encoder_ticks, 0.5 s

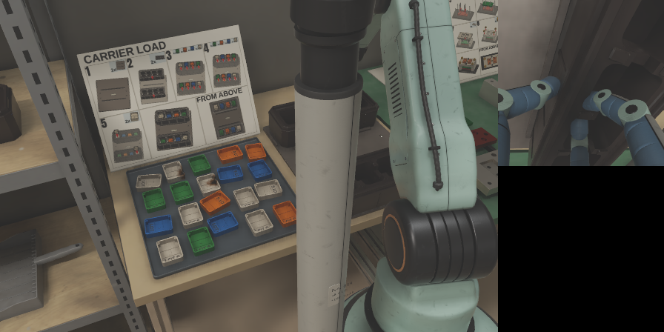R joints 17 30 101 9 27 -15, 534 -164 64, 26 -5 -97, 95 -16 26, 24, tips 0 -29 147, 2 6 146, -22 11 144. Torso joints 280. Base. Camera -282 371 744, 70 -26 -67, -37 -93 -2
2246,2392,3194,2148,2356,1883,24,0,-29,147,2,6,146,-22,11,144,280,0,0,2048

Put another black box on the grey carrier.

2250,2392,3193,2157,2358,1861,9,0,9,125,-10,-22,128,-5,-13,130,280,0,0,2048
